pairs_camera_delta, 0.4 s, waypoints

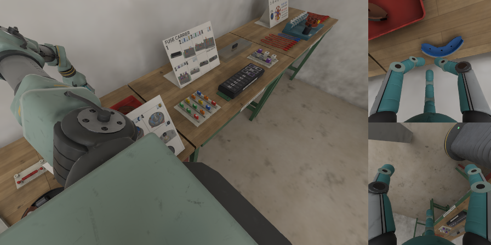R 524 246 90, 0 59 81, -67 -60 44, 142, tips 0 -82 147, 71 41 147, -71 41 147. L -519 -145 786, -4 50 86, -54 72 -45, 23, tips 0 20 147, 17 -10 146, -17 -10 146. Base. Head 48 54. Camera 676, 0 -59 -81

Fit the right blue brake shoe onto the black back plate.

R: position x=+0 y=+0 z=+0 rotation rx=-0.1 ry=+0.0 rz=+0.0 | L: position x=-46 y=-4 z=+3 rotation rx=+0.6 ry=-7.3 rz=-9.1 grip=+1 thumb thumb_x=+0 thumb_y=+0 thumb_z=+0 index index_x=+0 index_y=+0 index_z=+0 middle middle_x=+0 middle_y=+0 middle_z=+0 | base forward=+0 left=+0 turn_left=+0.0
